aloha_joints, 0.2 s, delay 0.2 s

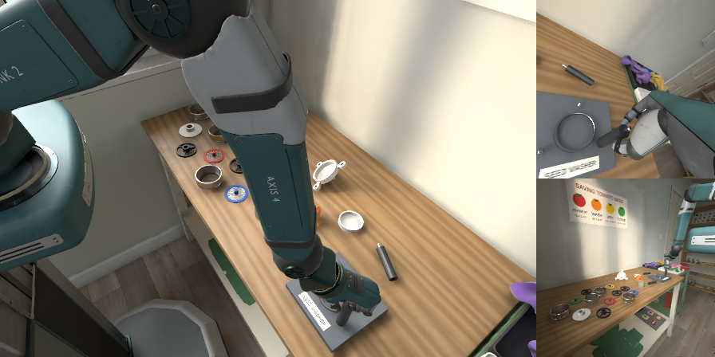R joints 34 59 109 -25 0, 507 -287 102, 0 0 -100, 83 -56 0, 14, tips 13 26 124, 18 66 125, 7 45 69. Torso joints 823. Camera 259 -436 718, 30 62 -72, 90 -43 0
[0.598, 1.029, 1.911, -0.444, -0.003, 0.15, 0.013, 0.026, 0.124, 0.018, 0.066, 0.125, 0.007, 0.045, 0.069, 0.823]

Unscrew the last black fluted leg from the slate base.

[0.598, 1.029, 1.910, -0.443, -0.003, 0.00, 0.016, 0.039, 0.122, 0.017, 0.053, 0.123, 0.007, 0.045, 0.069, 0.823]
